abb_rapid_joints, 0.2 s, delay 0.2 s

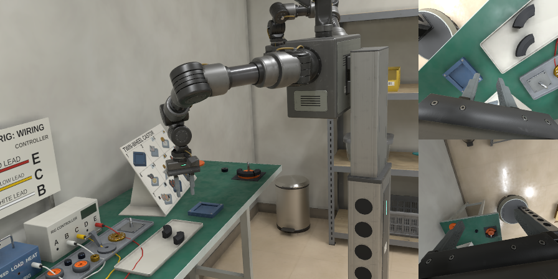R joints 154 53 -140 111 -84 33 -146, 424 -447 444, 0 0 -100, -99 -16 0, 110. L joints 94 66 -122 110 -62 -8 -93, 406 458 110, 0 -1 -100, 70 71 -1, 38. Torso joints 825. Base. Camera -437 1592 631, 52 -82 -23, -85 -52 -8
T_ROB_R: MoveAbsJ [153.6,52.6,-140.1,110.9,-84.0,33.4,-145.6], vmax, fine, tool0;
T_ROB_R: g_MoveTo 110.0;
T_ROB_L: MoveAbsJ [93.8,65.7,-122.0,110.3,-62.2,-7.6,-92.7], vmax, fine, tool0;
T_ROB_L: g_MoveTo 38.2;
Set_torso [825.4];
Set_base [0.0,0.0,0.0];

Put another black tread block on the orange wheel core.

T_ROB_R: MoveAbsJ [153.5,52.5,-140.1,110.7,-84.0,33.4,-145.6], vmax, fine, tool0;
T_ROB_L: MoveAbsJ [92.8,72.2,-123.2,95.0,-59.8,-1.6,-123.1], vmax, fine, tool0;
Set_base [0.1,0.0,0.0];
